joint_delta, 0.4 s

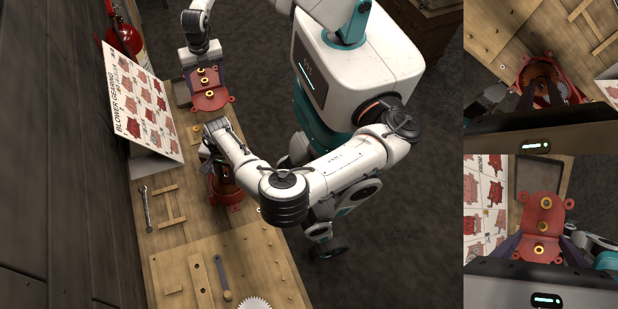R joints 96 60 -89 121 -84 93 -30, 383 -247 987, 0 1 -100, -100 -2 0, 96. L joints 104 21 -116 106 97 -66 136, 405 64 894, 0 0 -100, 83 -56 0, 29. Torso joints 384. Base. Camera 459 559 1824, -8 -52 -85, -96 27 -7

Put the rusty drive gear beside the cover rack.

R505500503502504505503490 L514507512507513486497490 B500500500
